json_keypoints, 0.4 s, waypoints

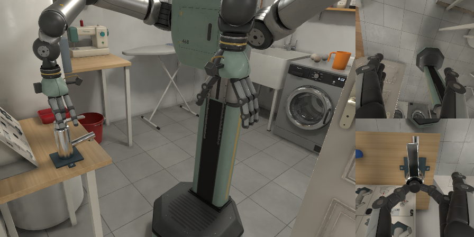R 620 -206 178, 0 0 -100, 4 100 0, 19, tips 0 -19 144, 23 83 143, 0 17 146, -23 83 143. L 422 332 331, 0 0 -100, 0 -100 0, 126, tips 0 76 145, 23 -74 147, 0 -74 147, -23 -74 147. Base. Camera 913 622 573, -67 -60 -44, -68 73 5
{"right": {"points": [620.1, -205.9, 297.8, 619.4, -225.6, 177.9, 621.1, -186.6, 177.8], "thumb": [0.0, -19.5, 144.1], "index": [23.0, 83.2, 143.2], "middle": [0.0, 17.3, 145.7], "ring": [-23.0, 83.4, 142.8]}, "left": {"points": [422.3, 332.2, 451.4, 422.0, 259.3, 331.4, 422.0, 405.4, 331.5], "thumb": [0.0, 75.7, 144.9], "index": [23.0, -74.1, 146.5], "middle": [0.0, -74.1, 146.5], "ring": [-23.0, -74.1, 146.5]}, "base": [0.0, 0.0, 0.000]}

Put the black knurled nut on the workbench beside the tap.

{"right": {"points": [620.2, -205.5, 298.0, 628.6, -214.1, 178.0, 611.7, -197.1, 178.0], "thumb": [0.0, 3.1, 134.1], "index": [23.0, 78.5, 144.6], "middle": [0.0, -14.7, 128.7], "ring": [-23.0, 78.6, 144.6]}, "left": {"points": [422.4, 332.3, 451.7, 422.1, 259.3, 331.6, 422.1, 405.4, 331.7]}, "base": [-0.1, 0.1, 0.000]}
